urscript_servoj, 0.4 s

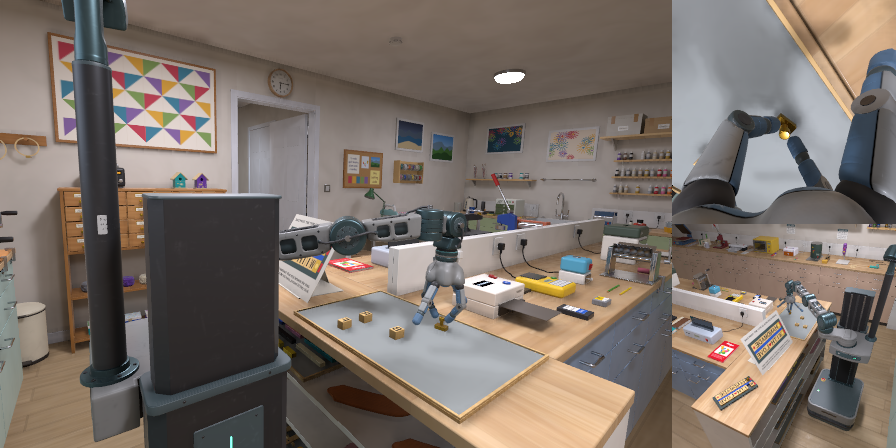R joints 80 48 71 19 -30 90 77, -208 -610 51, 0 0 -100, -100 -9 0, 21, tips 0 -20 157, 124 0 138, 0 20 158, -124 0 138. Torso joints 576. Base. Camera -752 179 417, 80 -59 -13, -59 -80 3
servoj([1.3948, 0.8345, 1.2449, 0.3310, -0.5296, 1.5685, 1.3513])
rq_move(222)
set_thumb([0.000, -0.020, 0.157])
set_index([0.124, 0.000, 0.138])
set_middle([0.000, 0.020, 0.158])
set_ring([-0.124, 0.000, 0.138])
set_torso([0.576])
set_base([0.000, 0.000, 0.0000])

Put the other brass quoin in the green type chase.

servoj([1.3892, 0.8408, 1.2585, 0.3148, -0.5303, 1.5700, 1.3511])
rq_move(232)
set_thumb([0.000, -0.015, 0.157])
set_middle([0.000, 0.014, 0.158])
set_base([0.000, 0.000, -0.0001])
